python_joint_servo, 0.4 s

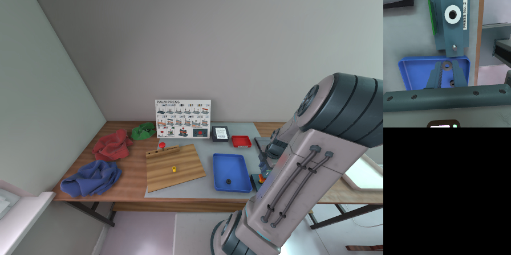R joints 38 16 3 129 -2 35 -124, 363 -219 951, 0 0 -100, -100 1 0, 19. Torso joints 536. Base. Head 0 42. Camera 7 150 1554, 74 0 -67, 0 -100 0
arm.servo_j([0.671, 0.285, 0.050, 2.250, -0.027, 0.609, -2.158])
arm.gripper.move(0.019)
torso.move(0.536)
base.move(0.000, 0.000, 0.000)
head.move(0.002, 0.734)

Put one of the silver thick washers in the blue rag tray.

arm.servo_j([0.518, 0.321, 0.084, 2.260, -0.048, 0.563, -1.956])
arm.gripper.move(0.000)
